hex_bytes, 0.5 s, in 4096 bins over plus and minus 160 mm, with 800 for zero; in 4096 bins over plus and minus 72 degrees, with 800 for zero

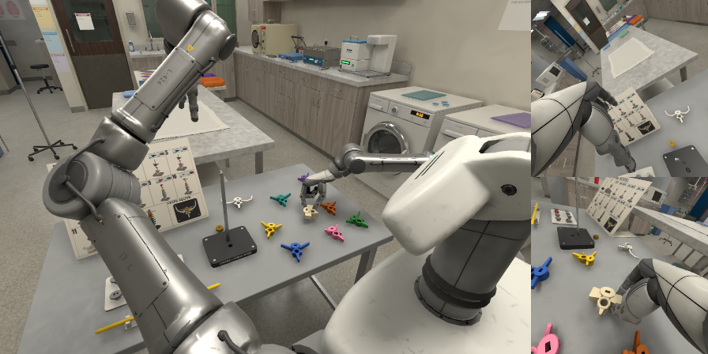R 163 591 778, -12 95 -28, -94 -1 35, 4, tips 16 37 134, 17 67 135, 7 48 73, -11 45 63. L -194 196 659, 0 100 0, 55 0 -84, 74, tips 9 10 133, 16 -112 134, 6 -47 80, -11 -43 71. Base. Camera 1394, 0 51 86, 100 0 0

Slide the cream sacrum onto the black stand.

8198037B6800800800FFF8008008008008008008028107C380080F7E68008008008008008004A2800800800800800800800800800800800800800800800
